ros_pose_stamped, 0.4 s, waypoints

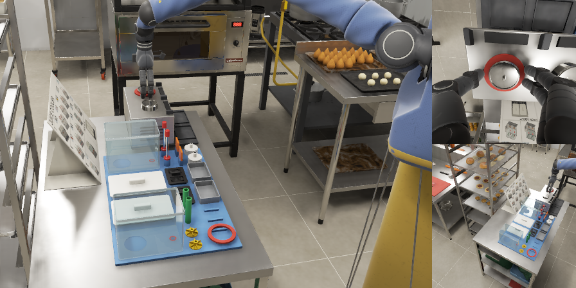R 110 -1190 173, 0 -1 -100, 70 71 -1, 80, tips 0 -52 177, 15 50 178, -15 50 178. Base. Camera 1535 -42 1000, -75 -42 -51, -51 86 6
pose: {position: {x: 0.1096, y: -1.1897, z: 0.1725}, orientation: {x: 0.378, y: 0.926, z: -0.007, w: 0.001}}
gripper: {position: 0.0801}
thumb: {thumb_x: 0.0000, thumb_y: -0.0524, thumb_z: 0.1765}
index: {index_x: 0.0152, index_y: 0.0502, index_z: 0.1777}
middle: {middle_x: -0.0152, middle_y: 0.0502, middle_z: 0.1777}
base: {forward: 0.0000, left: 0.0000, turn_left: 0.000}

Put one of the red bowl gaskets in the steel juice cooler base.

pose: {position: {x: 0.1094, y: -1.1898, z: 0.1719}, orientation: {x: 0.378, y: 0.926, z: -0.007, w: 0.001}}
gripper: {position: 0.0859}
thumb: {thumb_x: 0.0000, thumb_y: -0.0549, thumb_z: 0.1767}
index: {index_x: 0.0152, index_y: 0.0533, index_z: 0.1776}
middle: {middle_x: -0.0152, middle_y: 0.0534, middle_z: 0.1778}
